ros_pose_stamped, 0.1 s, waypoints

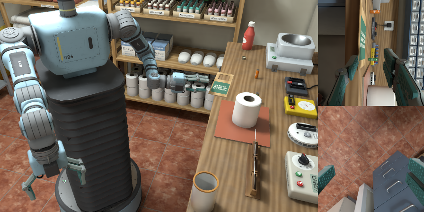R 552 -212 67, 0 0 -100, 0 100 0, 120. L 251 502 31, 47 88 -8, 3 8 100, 47. Camera 1110 -200 705, -71 39 -59, 47 88 1
right_pose: {position: {x: 0.5519, y: -0.2124, z: 0.0665}, orientation: {x: 0.000, y: -1.000, z: 0.000, w: 0.001}}
right_gripper: {position: 0.1200}
left_pose: {position: {x: 0.2510, y: 0.5022, z: 0.0313}, orientation: {x: 0.174, y: 0.715, z: 0.655, w: 0.169}}
left_gripper: {position: 0.0471}

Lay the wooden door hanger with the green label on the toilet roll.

right_pose: {position: {x: 0.5532, y: -0.2117, z: 0.0659}, orientation: {x: 0.000, y: -1.000, z: 0.000, w: 0.001}}
left_pose: {position: {x: 0.2583, y: 0.5058, z: 0.0053}, orientation: {x: 0.181, y: 0.706, z: 0.661, w: 0.178}}
